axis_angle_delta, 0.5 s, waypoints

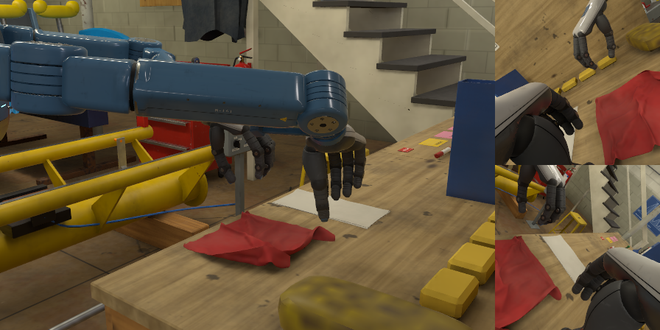R 940 -435 991, 13 13 -98, 34 93 17, 62, tips 21 25 177, 29 109 178, 6 108 178, -18 109 173, -39 112 156. L 806 -157 968, 24 -17 -96, -81 51 -29, 62, tips 22 -25 176, 29 -108 178, 6 -108 178, -18 -109 173, -39 -112 155. Camera 681 -1381 1345, 10 96 -28, 99 -11 -1

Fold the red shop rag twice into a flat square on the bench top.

right position: -0.3 -1.5 1.0; rotation: 0.79 0.19 -0.59 1.4; gripper: 6.2; thumb: 0.0 0.0 0.0; index: 0.0 0.0 0.0; middle: 0.0 0.0 0.0; ring: 0.0 0.0 0.0; little: 0.0 0.0 0.0
left position: -0.1 0.7 0.9; rotation: -0.20 -0.32 -0.92 7.8; gripper: 6.2; thumb: 0.0 0.0 0.0; index: 0.0 0.0 0.0; middle: 0.0 0.0 0.0; ring: 0.0 0.0 0.0; little: 0.0 0.0 0.0
